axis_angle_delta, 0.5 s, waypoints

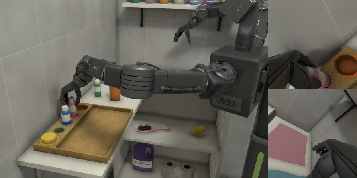R 482 -332 234, 0 0 -100, 100 0 0, 81, tips 13 -10 103, 18 89 104, 3 90 105, -11 90 102, -24 88 86. L 570 438 82, 0 0 -100, -91 -42 0, 25, tips 12 -20 104, 18 -57 106, 3 -57 106, -11 -50 102, -24 -52 92. Base. Camera -192 1007 538, 56 -73 -39, -79 -62 2

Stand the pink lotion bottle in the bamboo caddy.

right position: 0.0 0.0 0.0; rotation: 0.31 -0.95 -0.01 0.1
left position: -0.1 0.0 -1.4; gripper: 1.0; thumb: 0.1 -1.4 -0.4; index: 0.0 1.0 -0.3; middle: 0.1 0.7 -0.3; ring: 0.0 0.0 0.0; little: 0.0 0.0 0.0
